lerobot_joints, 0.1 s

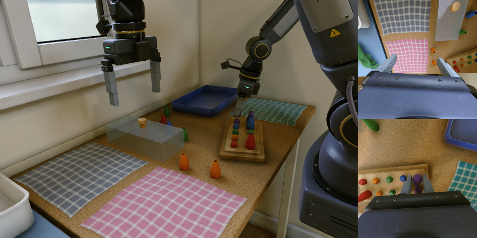R joints -13 37 0 111 -37 26 15, 470 -96 72, 22 12 -97, 47 -88 0, 27. L joints 5 22 -1 83 -20 74 -1, 487 323 235, 0 0 -100, 0 -100 0, 110. Torso joints 505. Base. Camera 24 669 397, 64 -67 -37, -73 -68 -4
{"right_j1.pos": -13.0, "right_j2.pos": 37.1, "right_j3.pos": 0.3, "right_j4.pos": 111.3, "right_j5.pos": -36.8, "right_j6.pos": 26.1, "right_j7.pos": 15.5, "right_grip.pos": 25, "left_j1.pos": 4.8, "left_j2.pos": 21.7, "left_j3.pos": -1.4, "left_j4.pos": 83.3, "left_j5.pos": -20.2, "left_j6.pos": 73.7, "left_j7.pos": -0.7, "left_grip.pos": 100, "t1.pos": 504.9, "forward.pos": 0.0, "left.pos": 0.0, "turn_left.pos": 0.0}

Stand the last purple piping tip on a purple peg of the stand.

{"right_j1.pos": -13.2, "right_j2.pos": 37.6, "right_j3.pos": -0.2, "right_j4.pos": 111.4, "right_j5.pos": -37.2, "right_j6.pos": 25.3, "right_j7.pos": 15.9, "right_grip.pos": 21, "left_j1.pos": 4.8, "left_j2.pos": 21.7, "left_j3.pos": -1.4, "left_j4.pos": 83.3, "left_j5.pos": -20.2, "left_j6.pos": 73.7, "left_j7.pos": -0.7, "left_grip.pos": 100, "t1.pos": 504.9, "forward.pos": 0.0, "left.pos": 0.0, "turn_left.pos": 0.0}
